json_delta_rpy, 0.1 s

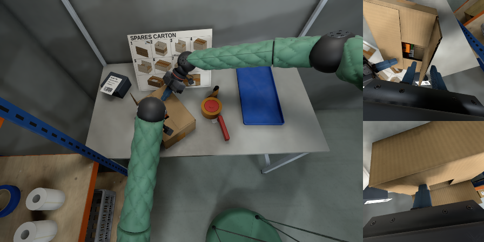R 895 14 120, -8 73 -68, -100 -5 6, 0. L 786 124 197, 42 2 -91, -5 100 -1, 35. Base. Camera 414 157 845, 40 -19 -90, -52 -85 -6

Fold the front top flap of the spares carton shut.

{"left": {"position": {"x": 0.2, "y": 0.0, "z": -0.3}}}
